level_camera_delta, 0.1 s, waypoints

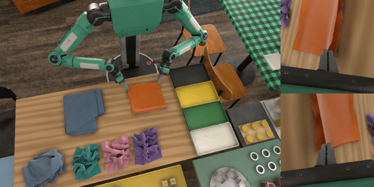R -53 1249 607, 53 72 -44, 19 -62 -76, 2. L 177 1252 660, -29 71 -64, -19 62 76, 2. Base. Camera 1293, 3 91 41, 100 -3 0

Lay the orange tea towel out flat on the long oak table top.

R497515508500500500501 L498514508500500500501 B500500500
